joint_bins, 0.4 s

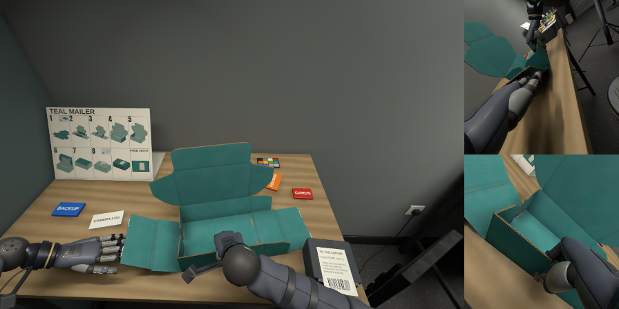R joints 25 15 -65 112 0 -85 53, 412 35 894, 0 1 -100, 96 28 1, 0, tips 15 40 124, 21 51 126, 2 50 124, -13 49 121, -28 49 109. L joints -13 55 3 90 109 -69 -88, 380 366 880, 8 -26 -96, -31 91 -27, 29, tips 56 -104 74, 27 -144 97, 5 -151 104, -18 -145 98, -40 -123 85. Torso joints 801. Base. Camera 134 2 1522, 77 2 -64, 3 -100 0

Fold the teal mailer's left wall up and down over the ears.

128 128 128 128 128 128 128 0 128 128 128 128 128 128 128 128 128 128 128 128 128 128 128 132 135 131 141 130 123 142 82 128 128 128 128 128 127 128 127 127 128 128 128 128 128 128 128 128 128 128
